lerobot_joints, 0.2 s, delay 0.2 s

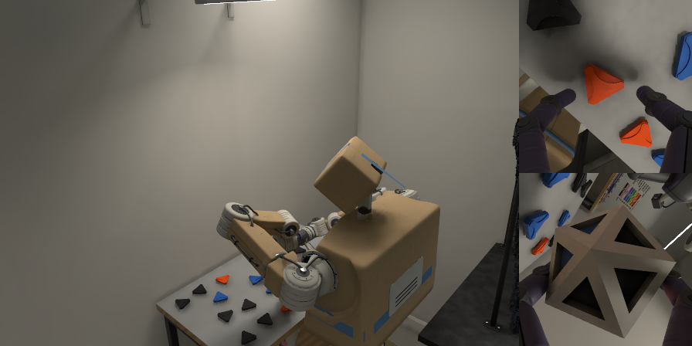R joints 63 44 -95 85 8 45 29, 437 -79 122, 9 100 -2, -56 7 82, 87, tips 0 -52 145, 0 51 146. L joints 106 -4 -109 109 -66 6 -13, 291 43 43, 1 -1 -100, 82 -58 2, 66, tips 0 42 147, 0 -41 147. Torso joints 467. Base. Camera -529 935 1020, 67 -64 -38, -71 -70 -5
{"right_j1.pos": 63.2, "right_j2.pos": 44.4, "right_j3.pos": -95.3, "right_j4.pos": 84.8, "right_j5.pos": 7.6, "right_j6.pos": 44.5, "right_j7.pos": 28.9, "right_grip.pos": 69, "right_thumb_x.pos": 0.0, "right_thumb_y.pos": -52.1, "right_thumb_z.pos": 145.2, "right_index_x.pos": 0.0, "right_index_y.pos": 51.5, "right_index_z.pos": 146.4, "left_j1.pos": 106.4, "left_j2.pos": -4.1, "left_j3.pos": -109.1, "left_j4.pos": 108.9, "left_j5.pos": -66.1, "left_j6.pos": 6.4, "left_j7.pos": -13.1, "left_grip.pos": 52, "left_thumb_x.pos": 0.0, "left_thumb_y.pos": 42.2, "left_thumb_z.pos": 146.5, "left_index_x.pos": 0.0, "left_index_y.pos": -40.5, "left_index_z.pos": 146.9, "t1.pos": 467.3, "forward.pos": 0.0, "left.pos": 0.0, "turn_left.pos": 0.0}

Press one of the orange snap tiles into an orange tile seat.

{"right_j1.pos": 63.2, "right_j2.pos": 44.4, "right_j3.pos": -95.3, "right_j4.pos": 84.8, "right_j5.pos": 7.6, "right_j6.pos": 44.5, "right_j7.pos": 28.9, "right_grip.pos": 57, "right_thumb_x.pos": 0.0, "right_thumb_y.pos": -23.2, "right_thumb_z.pos": 143.2, "right_index_x.pos": 0.0, "right_index_y.pos": 1.0, "right_index_z.pos": 134.6, "left_j1.pos": 105.9, "left_j2.pos": -4.1, "left_j3.pos": -109.5, "left_j4.pos": 108.9, "left_j5.pos": -65.9, "left_j6.pos": 5.8, "left_j7.pos": -13.2, "left_grip.pos": 51, "left_thumb_x.pos": 0.0, "left_thumb_y.pos": 39.6, "left_thumb_z.pos": 146.5, "left_index_x.pos": 0.0, "left_index_y.pos": -38.2, "left_index_z.pos": 146.9, "t1.pos": 467.3, "forward.pos": 0.1, "left.pos": 0.0, "turn_left.pos": 0.0}
